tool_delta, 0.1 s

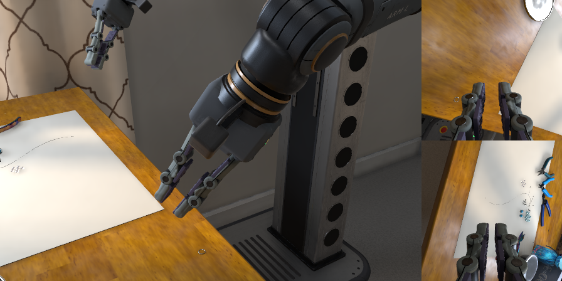R -244 275 920, -26 72 -64, -50 -67 -55, 7. L -38 285 428, -52 84 11, -77 -53 35, 16. Camera 408, 0 45 89, 100 0 0

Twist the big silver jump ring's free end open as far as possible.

R531513505510522531501 L503501533482510479500
